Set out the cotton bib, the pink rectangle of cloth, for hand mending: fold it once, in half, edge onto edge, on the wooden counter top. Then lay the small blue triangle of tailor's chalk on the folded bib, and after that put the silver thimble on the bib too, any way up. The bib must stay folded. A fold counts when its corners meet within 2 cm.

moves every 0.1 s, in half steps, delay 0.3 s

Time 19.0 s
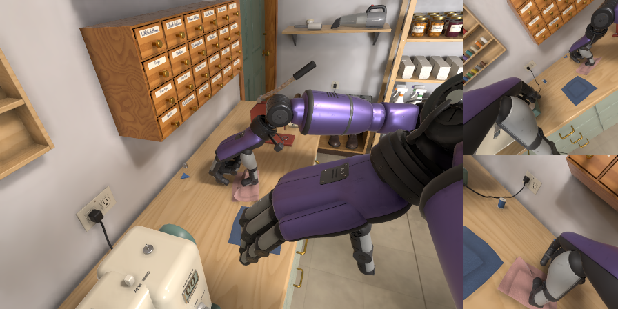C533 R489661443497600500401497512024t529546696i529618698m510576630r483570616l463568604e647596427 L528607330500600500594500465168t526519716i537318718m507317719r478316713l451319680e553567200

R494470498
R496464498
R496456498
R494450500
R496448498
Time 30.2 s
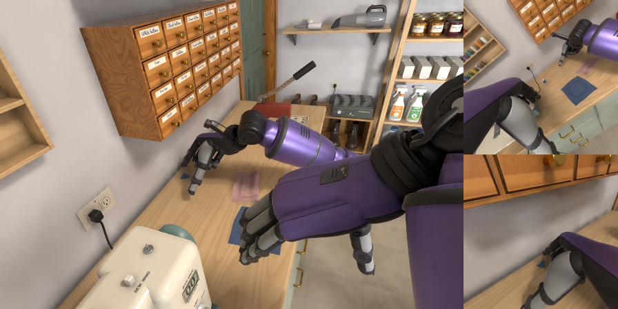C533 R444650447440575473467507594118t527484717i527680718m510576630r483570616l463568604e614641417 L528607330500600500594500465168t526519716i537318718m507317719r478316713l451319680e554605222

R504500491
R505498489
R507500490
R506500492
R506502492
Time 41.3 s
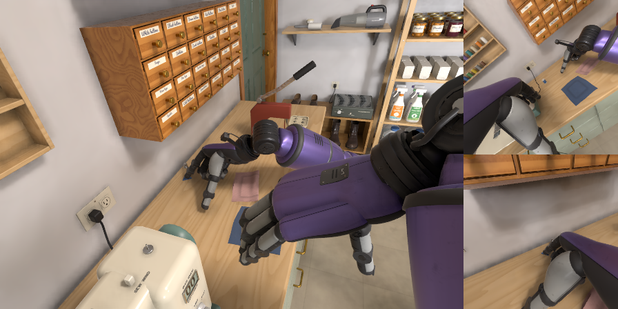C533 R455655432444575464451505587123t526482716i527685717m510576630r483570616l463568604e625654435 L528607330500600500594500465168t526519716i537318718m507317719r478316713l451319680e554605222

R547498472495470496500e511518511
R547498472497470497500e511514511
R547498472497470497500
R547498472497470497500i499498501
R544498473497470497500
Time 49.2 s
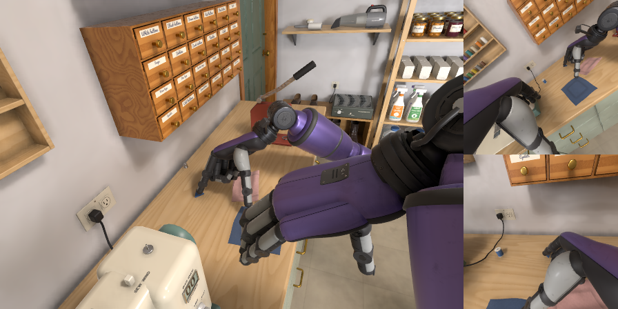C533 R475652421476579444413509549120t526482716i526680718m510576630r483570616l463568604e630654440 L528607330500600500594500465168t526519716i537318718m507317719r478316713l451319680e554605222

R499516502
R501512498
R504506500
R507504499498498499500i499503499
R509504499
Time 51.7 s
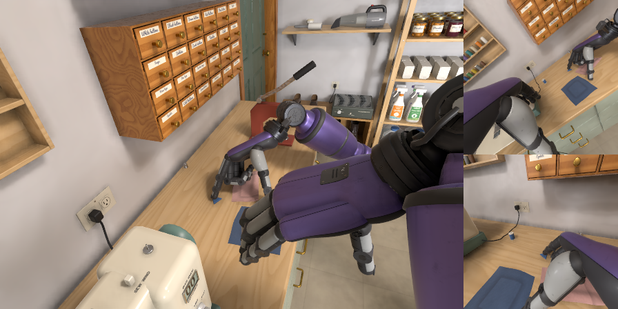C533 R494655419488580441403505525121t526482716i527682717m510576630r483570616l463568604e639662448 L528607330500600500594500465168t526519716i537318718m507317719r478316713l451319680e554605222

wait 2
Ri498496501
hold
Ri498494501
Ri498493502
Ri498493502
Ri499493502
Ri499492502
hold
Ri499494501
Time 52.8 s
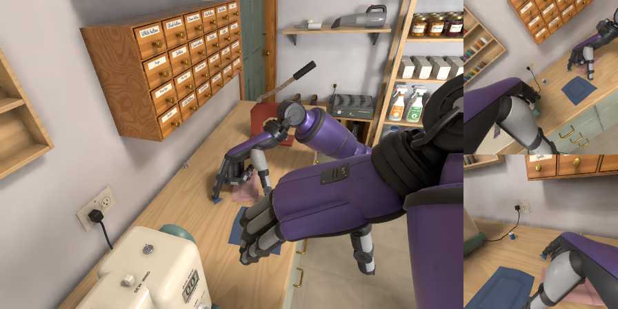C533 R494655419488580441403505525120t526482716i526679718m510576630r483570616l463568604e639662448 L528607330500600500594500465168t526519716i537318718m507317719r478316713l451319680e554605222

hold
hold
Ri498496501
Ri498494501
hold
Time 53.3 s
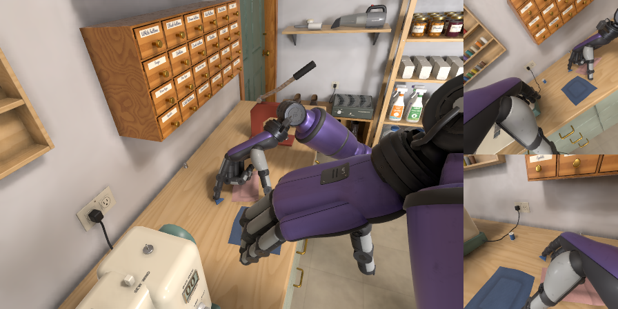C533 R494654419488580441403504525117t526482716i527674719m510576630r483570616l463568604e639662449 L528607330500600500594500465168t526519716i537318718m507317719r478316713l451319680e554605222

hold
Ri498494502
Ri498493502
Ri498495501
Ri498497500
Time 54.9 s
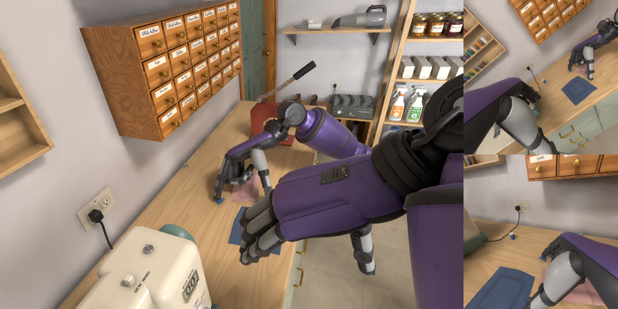C533 R495654419488579440403505525116t526481716i527671721m510576630r483570616l463568604e638661448 L528607330500600500594500465168t526519716i537318718m507317719r478316713l451319680e554605222

R498478499505502498500t500511500i500493499
R494488498508506497500t500513500i500490499
R492492499508508497500t500513500i500489500
R490490498508506497500t500511500i500488500
R490486498510506498500t500511500i500487500
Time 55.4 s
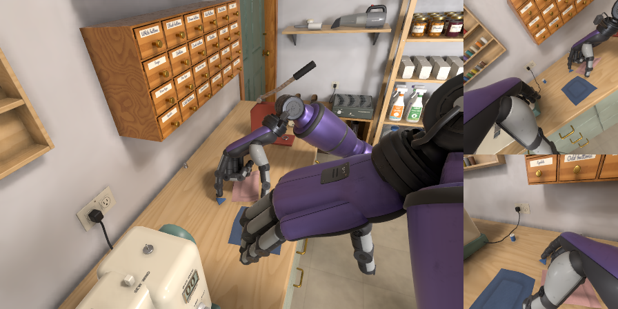C533 R494650419490581442404507526088t526503718i526657719m510576630r483570616l463568604e636655445 L528606330500600500594500465168t526519716i537318718m507317719r478316713l451319680e554605222

R489486500510508498500t500511500i500488500
R489488500510508498500t500510500i500488500
R490490498510508498500t500510500i500488493
R490490498510508498500t500509499i501488486
R491490501512508498500t500510493i502488480
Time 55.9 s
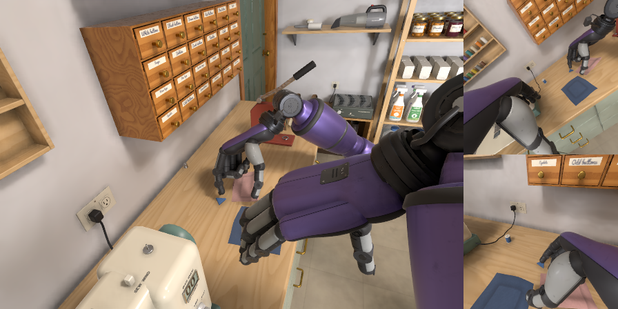C533 R491647420489585449406508533058t526523718i526637719m510576630r483570616l463568604e632649441 L528606330500600500594500465168t526519716i537318718m507317719r478316713l451319680e554605222

R489490500512506498500t500509488i501496491
R489492495510506498500t501507488i501496494
R488496497510508498500t500502495
R489496500510508498500t501504494
R492496499510508498500t501505491
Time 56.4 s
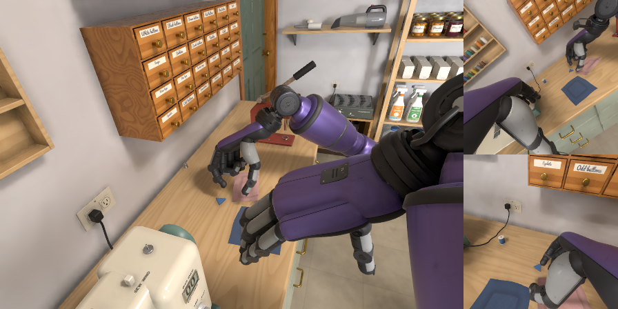C533 R487646421489590457409508540033t527539708i528620701m510576630r483570616l463568604e629643436 L528607330500600500594500465168t526519716i537318718m507317719r478316713l451319680e554605222

R491498496510508498500
R490498498510508498500t500502500i500498499m500500499r500500499
R489500500510506498500t500503504i501495498m501500496r500501496l500501497
R489500500512506498500t501501500i500500499m501500500r500501500l500500499
R490500498510508498500t501501496i500502500m500500502r500500501l500500501
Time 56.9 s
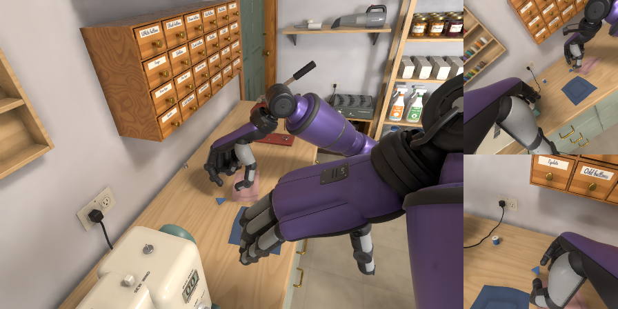C533 R483645421489593466413508548026t528545697i529618698m510576630r483570616l463568604e626638432 L528607330500600500594500465168t526519716i537318718m507317719r478316713l451319680e554605222

R488498497510508498500i499503501
R488498497510506498500
R490500498512508498500
R490500498512508498500
R490500498510508498500
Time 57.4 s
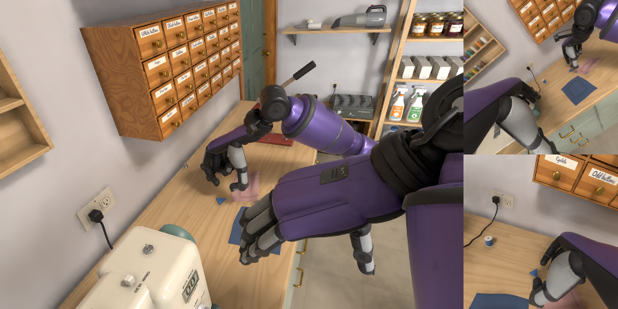C533 R480646422491596475416506554024t529546695i529618698m511576630r483570615l462569604e622634425 L528607330500600500594500465168t526519716i537318718m507317719r478316713l451319680e554605222

R490498498510506498500
R490500498510506498500
R490502498510508498500
R490502498512508498500
R490500498512508497500
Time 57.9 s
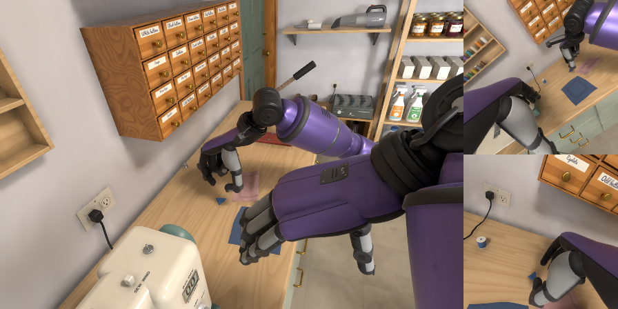C533 R476646423492598483420504559024t529546695i529618698m511576630r483570615l462569604e618630418 L528607330500600500594500465168t526519716i537318718m507317719r478316713l451319680e554605222

R491498496510506498500
R491500496510506498500
R492504499512508498500
R490506498512508498500
R491506496512508498500
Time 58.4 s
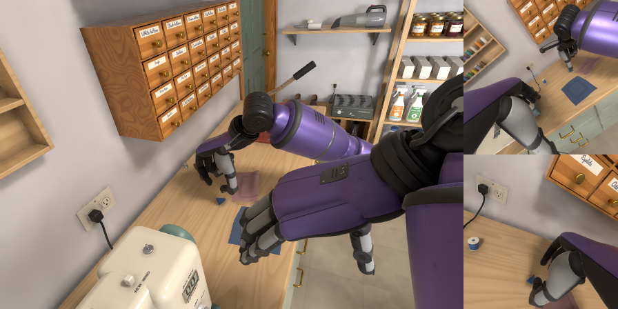C533 R473647423495599491424502565024t529546695i529618698m511576630r483570616l462569604e614626408 L528607330500600500594500465168t526519716i537318718m507317719r478316713l451319680e554605222

R494508498510506498500
R497514497509504499500
R499520497506504500500
R503522499
R504514500
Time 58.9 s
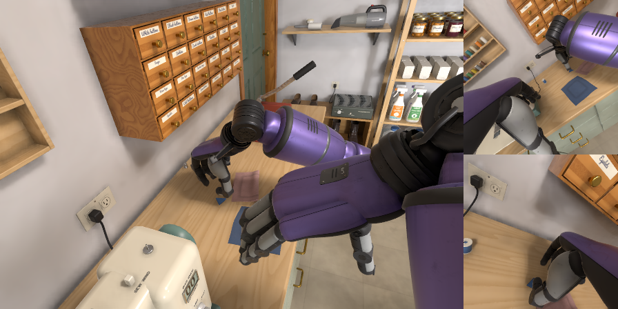C533 R470649424498600499428499570024t529546695i529618698m511576630r483570616l462569604e610625399 L528607330500600500594500465168t526519716i537318718m507317719r478316713l451319680e554605222

hold
R506498496
hold
R503502497
hold
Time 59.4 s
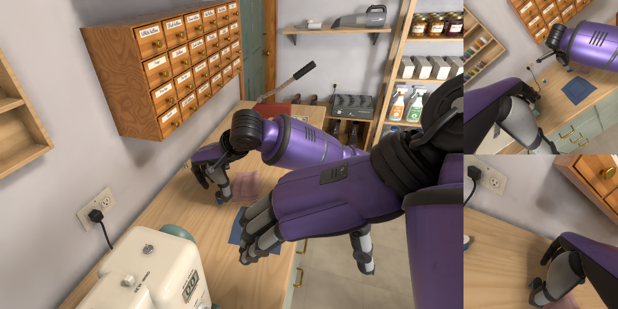C533 R469653424498600502429497571024t529546695i529618698m511576630r483570616l462569604e610627402 L528607330500600500594500465168t526519716i537318718m507317719r478316713l451319680e554605222

hold
hold
hold
R505498498
hold
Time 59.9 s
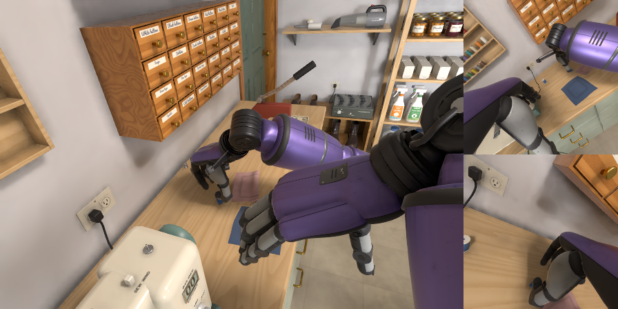C533 R469653424498600501429498571024t529546695i529618698m511576630r483570616l462569604e610627401 L528607330500600500594500465168t526519716i537318718m507317719r478316713l451319680e554605222

hold
hold
hold
R510506498500494500500
R516512498500488500500e502522520
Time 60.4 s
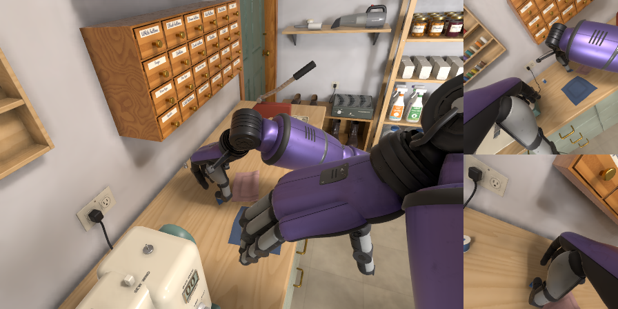C533 R469653424498600502429498571024t529546695i529618698m511576630r483570616l462569604e610627401 L528607330500600500594500465168t526519716i537318718m507317719r478316713l451319680e554605222

R520518498500486500500e509528534
R523518497497486501500e507528535
R517522496496490498500
R511524500496494498500
R505524498
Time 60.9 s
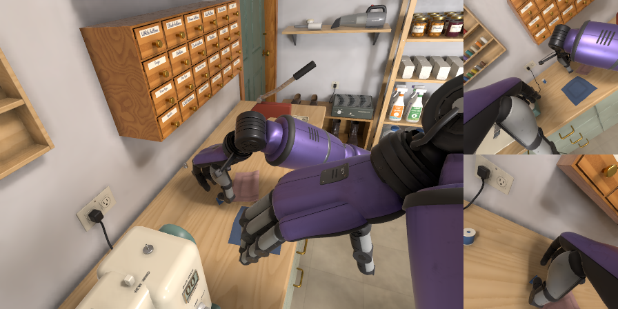C533 R472656423497600503424496565024t529546695i529618698m511576630r483570616l462569604e615632413 L528607330500600500594500465168t526519716i537318718m507317719r478316713l451319680e554605222

R503518499
R503506499
hold
Ri500498500m500500499r500500499l501500499
Rt500502500i500496500m500501500r500500501l501500500
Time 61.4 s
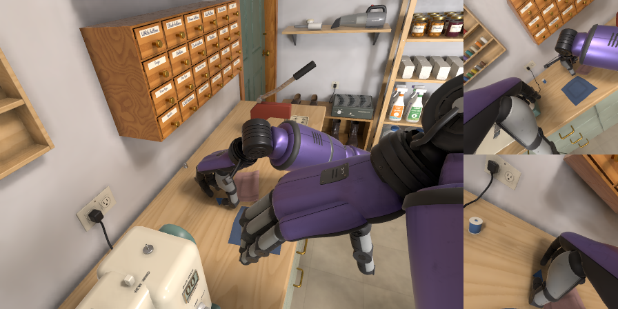C533 R473662423497600502421497562024t529546695i529618697m511576630r483570616l462569604e616635417 L528607330500600500594500465168t526519716i537318718m507317719r478316713l451319680e554605222

Rt500503500i500495500r500500501
Ri500495500
Rt501506500i501495500
Ri501495500
Rt500504500i500495500
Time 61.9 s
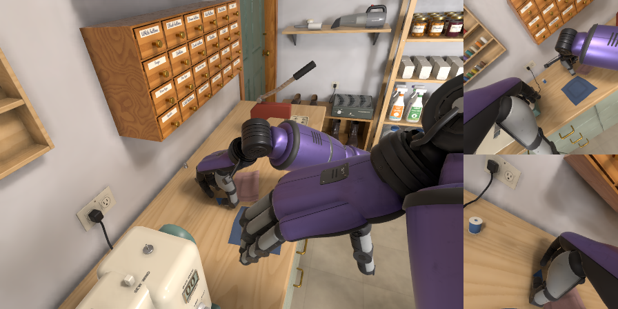C533 R473662423498600501421497562020t529549695i529613698m511576630r483570616l463568604e616635417 L528607330500600500594500465168t526519716i537318718m507317719r478316713l451319680e554605222

Rt500502500i500495500
Rt499502500i500495500
Rt500503500i501495500
Rt500499500i500499500r500500499
Rt501502499i501497498m500500495r500501495l500501496
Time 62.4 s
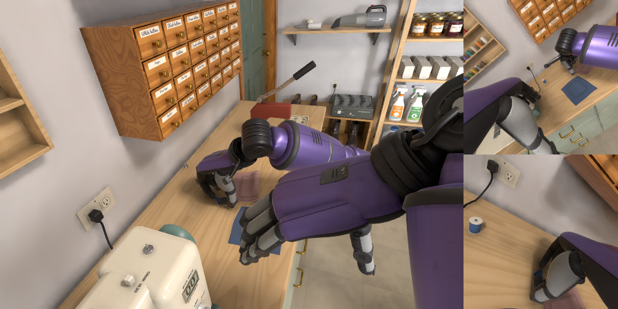C533 R473662423498600501421497562012t529554696i530608698m511577630r483570616l463568604e616635417 L528607330500600500594500465168t526519716i537318718m507317719r478316713l451319680e554605222

Ri500497498m500499494r500500495l501500495
Rt500504499i500496499m500499494r500500495l501501496
Rm500500494r500500495l501501496
R503500499m500500494r500501495l501501496
Rt501504499m500500495r500501495l500501496 L503498499
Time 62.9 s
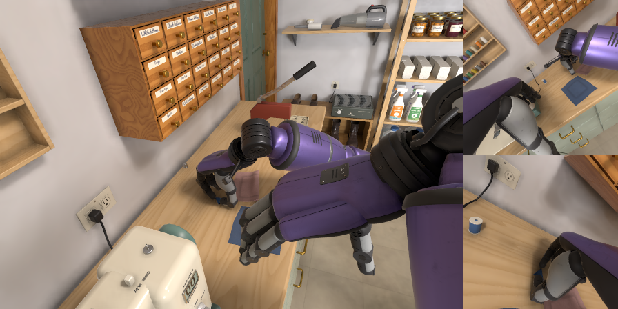C533 R473662423498600501421497562011t529554696i530607697m511576624r483570611l463569600e616635417 L528607330500600500594500465168t526519716i537318718m507317719r478316713l451319680e554605222

Rm500500495r500501495l500501496
hold
R503494499m500501496r499502497l500501497
R503488499
R503482499m500501498r499502498
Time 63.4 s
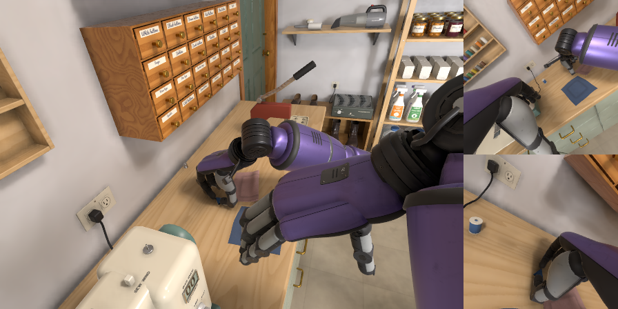C533 R473662423498600501421497562011t529554696i530606698m511576615r483571603l463571593e616635417 L528607330500600500594500465168t526519716i537318718m507317719r478316713l451319680e554605222

R503478497
R503474497
R505474498
R514472504502496501500
R525470508502490501500
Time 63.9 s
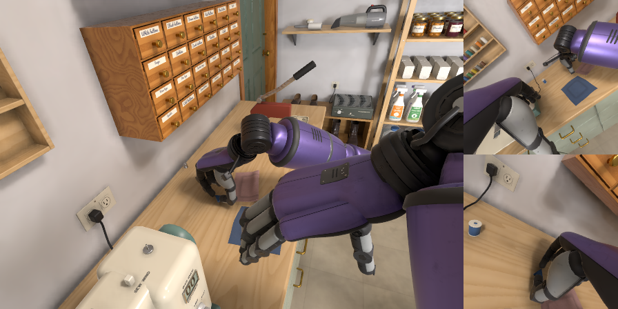C533 R473658423498600501421498562012t529554696i530607698m511577612r482573601l462572591e615633415 L528607330500600500594500465168t526519716i537318718m507317719r478316713l451319680e554605222

R535468515499486502500
R541472517497482501500
R545484521498480499500
R545494521498478499500e524518541
R546500519496476498500
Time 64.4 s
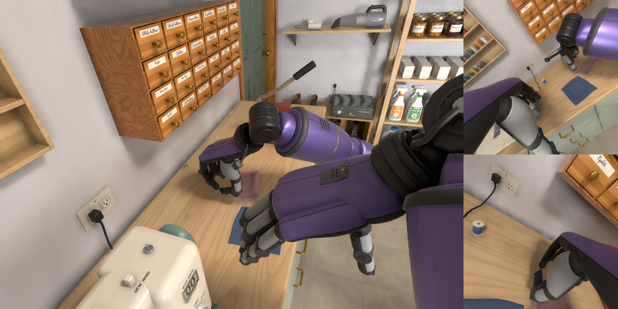C533 R480650426497600502416496554012t529554696i530607698m511578612r482573601l462572591e621632422 L528607330500600500594500465168t526519716i537318718m507317719r478316713l451319680e554605222

R544500519497476497500
R541506517497480497500
R533514514496484498500
R522524509496488498500
R508526506
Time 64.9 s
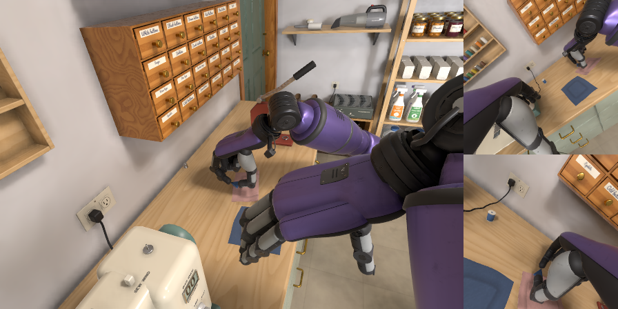C533 R491650431496600503406495535012t529554696i530607698m511578612r482573601l462572591e632637437 L528607330500600500594500465168t526519716i537318718m507317719r478316713l451319680e554605222

R503516499
hold
hold
hold
hold
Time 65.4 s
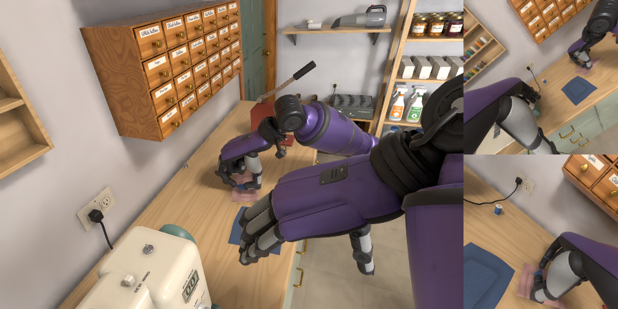C533 R494655433496600501405496530012t529554696i530607698m511577612r482573601l462572591e634641441 L528607330500600500594500465168t526519716i537318718m507317719r478316713l451319680e554605222

hold
R503500499
R503500499
hold
hold
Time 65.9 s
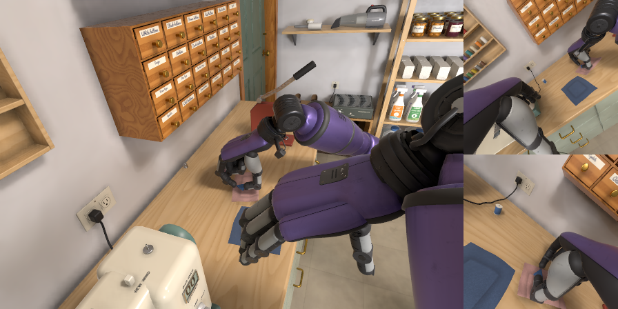C533 R494655433497600501405497530012t529554696i530607698m511577612r482573601l462572591e634641441 L528607330500600500594500465168t526519716i537318718m507317719r478316713l451319680e554605222

hold
hold
R503506499
R503516499
R503520499
R503514499
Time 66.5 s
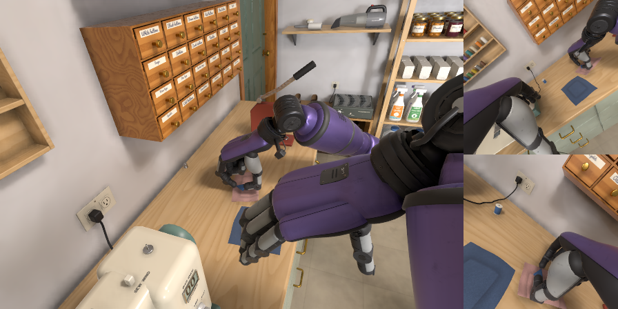C533 R493656433497600501405497530012t529554696i530607698m511577612r482573601l462572591e634642441 L528607330500600500594500465168t526519716i537318718m507317719r478316713l451319680e554605222

R503506499
R503502499t501503499i501498499
Rt500501500i500499500
Rt500499500i500501500
Rt500497500i500502500
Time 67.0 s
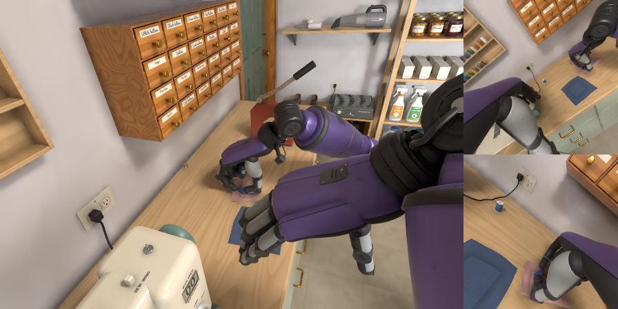C533 R494660433497600501405496530012t530554696i530607698m511577612r482573601l462572591e635644442 L528607330500600500594500465168t526519716i537318718m507317719r478316713l451319680e554605222

R503498499t500496500i500504500
Rt500493500i499509500m500499507r500499503l501498504
Rt500496500m500500510l501496505
Rt499498500m500500511r500498511l501496506
Rm500499509l501497505
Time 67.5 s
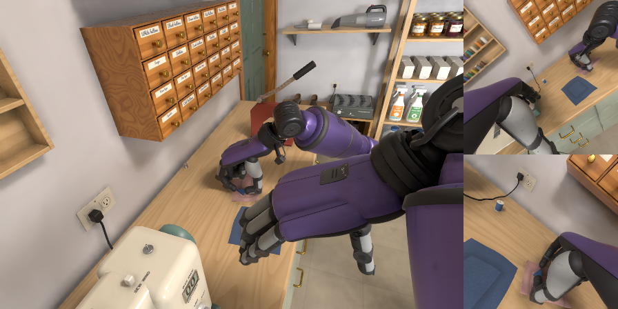C533 R494660433497600501405497530017t530551696i530610698m511577613r482573601l462572592e635644442 L528607330500600500594500465168t526519716i537318718m507317719r478316713l451319680e554605222

Rm500499507r500499508l501500503
Rl501500503
Rr500500503l501500503
Rl501500503
Rr500500501
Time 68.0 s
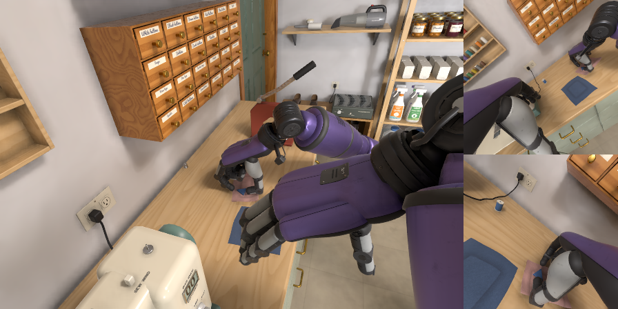C533 R494661433497600501405497530022t529548696i529617698m511576628r483571613l463567600e635644442 L528607330500600500594500465168t526519716i537318718m507317719r478316713l451319680e554605222

Rl500501502
R503496499m500500501
R503494499
hold
hold
hold
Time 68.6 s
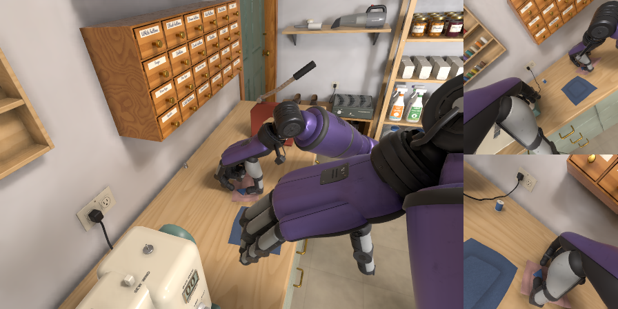C533 R494660433497600501405497530022t529548696i529617698m511576630r483571616l462568604e635644442 L528607330500600500594500465168t526519716i537318718m507317719r478316713l451319680e554605222

R503492499
R503482499
R501472498e479484478
R501464498
R498452499500500500500
R493446501
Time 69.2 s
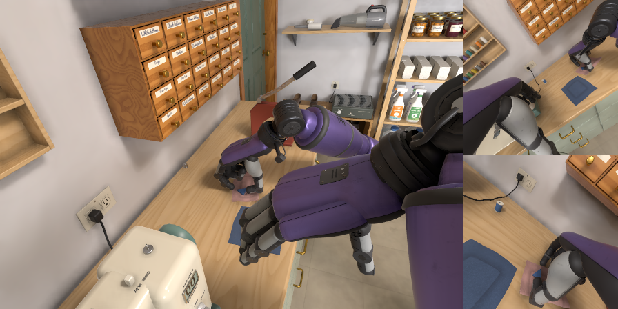C533 R493658433497600501405497530022t529548696i529617698m511576630r483571616l462568604e635642441 L528607330500600500594500465168t526519716i537318718m507317719r478316713l451319680e554605222

R485448505
R482452506
R484462506
R487474505
R493486501
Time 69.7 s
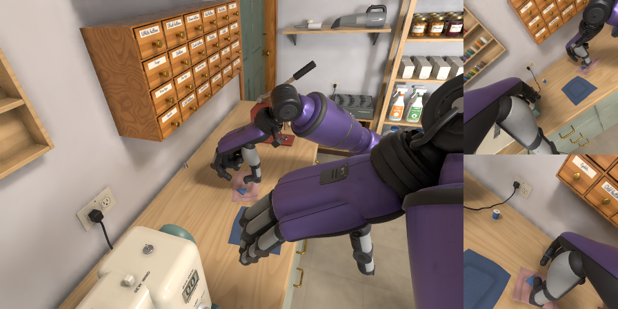C533 R491646434498600499405499530022t529548696i529617698m511576630r483571616l462568604e629632432 L528607330500600500594500465168t526519716i537318718m507317719r478316713l451319680e554605222

hold
R503498499
hold
hold
hold
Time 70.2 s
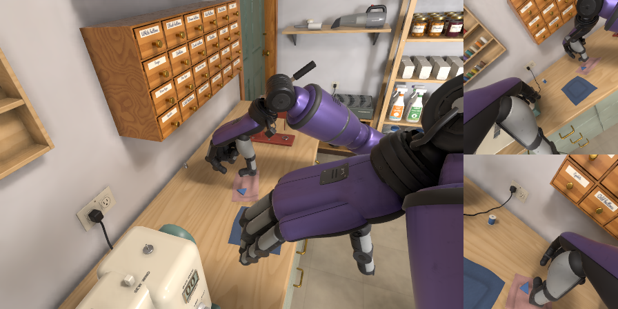C533 R488641435498600500405498530022t529548696i529617698m511576630r483571616l462568604e627630429 L528607330500600500594500465168t526519716i537318718m507317719r478316713l451319680e554605222

Rt500499501i499502502
Rt500489512i497516514
Rt499466522i496540522
Rt498446518i498554514
Rt498451506i501543502
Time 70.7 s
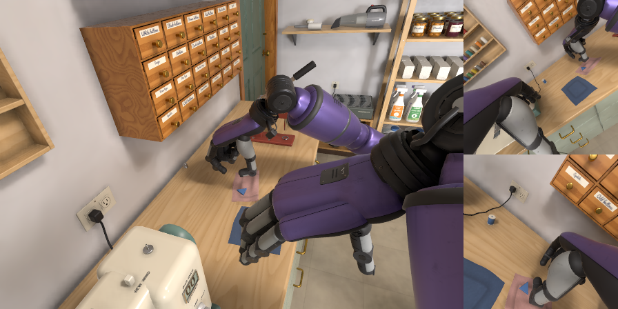C533 R488641435497600501405497530029t529544700i528623704m511576630r483571616l462568604e628630430 L528607330500600500594500465168t526519716i537318718m507317719r478316713l451319680e554605222

hold
Rt500490498
Rt500495499
Ri500501500
hold
